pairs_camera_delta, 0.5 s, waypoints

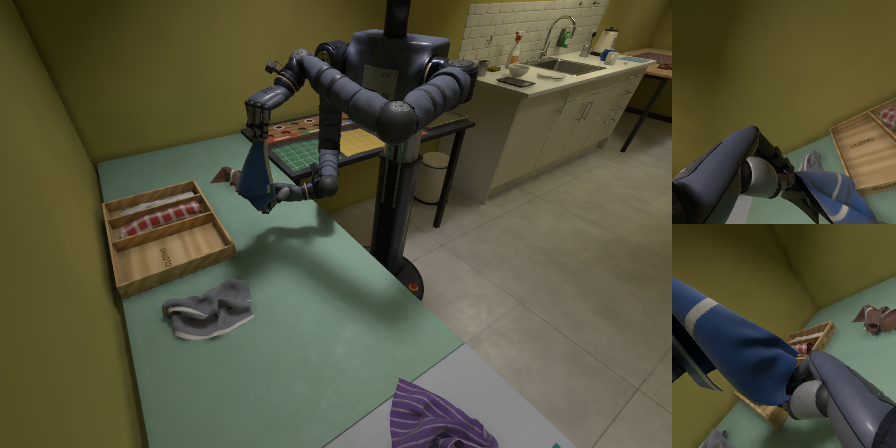R -232 -57 1039, -63 65 -43, -78 -48 41, 0, tips 14 42 125, 20 51 126, 5 47 124, -12 47 122, -28 49 110. L -210 -232 860, -24 89 39, 63 -17 76, 0, tips 14 -37 126, 20 -50 125, 4 -47 125, -13 -47 121, -28 -48 109. Base. Camera 732, 2 -79 -61

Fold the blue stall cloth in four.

R: position x=-16 y=-35 z=-1 rotation rx=+14.4 ry=-8.9 rz=-3.7 grip=+1 thumb thumb_x=+3 thumb_y=+21 thumb_z=-9 index index_x=-1 index_y=-14 index_z=-6 middle middle_x=+0 middle_y=-3 middle_z=-2 ring ring_x=+0 ring_y=+1 ring_z=+0 little little_x=+1 little_y=+0 little_z=+0 | L: position x=+25 y=+27 z=-11 rotation rx=+1.5 ry=+4.6 rz=+6.0 thumb thumb_x=+4 thumb_y=-28 thumb_z=-12 index index_x=-1 index_y=+15 index_z=-7 middle middle_x=+1 middle_y=+6 middle_z=-3 little little_x=+0 little_y=+0 little_z=+0 | base forward=+0 left=+0 turn_left=+0.0
